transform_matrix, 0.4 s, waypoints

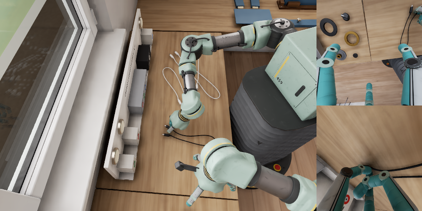R 561 -79 727, 31 -15 -94, -3 99 -17, 9, tips 0 -3 139, -18 -10 95, -12 7 149. L 561 244 991, 0 0 -100, 0 -100 0, 142, tips 0 82 147, 71 -41 147, -71 -41 147. Base. Camera 716 338 1690, -11 -50 -86, -96 29 -4
right matrix: -0.950 -0.030 0.310 0.561 -0.081 0.985 -0.152 -0.079 -0.301 -0.170 -0.938 0.727; gripper: 0.009; thumb: 0.000 -0.003 0.139; index: -0.018 -0.010 0.095; middle: -0.012 0.007 0.149
left matrix: 1.000 0.000 -0.002 0.561 0.000 -1.000 -0.001 0.244 -0.002 0.001 -1.000 0.991; gripper: 0.142; thumb: 0.000 0.082 0.147; index: 0.071 -0.041 0.147; middle: -0.071 -0.041 0.147
base: 0.000 0.000 0.000

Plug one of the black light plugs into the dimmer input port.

right matrix: -0.951 -0.029 0.308 0.561 -0.080 0.985 -0.154 -0.080 -0.298 -0.171 -0.939 0.746; gripper: 0.006; thumb: 0.000 -0.002 0.139; index: -0.018 -0.010 0.096; middle: -0.009 0.006 0.149
left matrix: 1.000 0.000 -0.002 0.561 0.000 -1.000 0.000 0.243 -0.002 0.000 -1.000 0.991
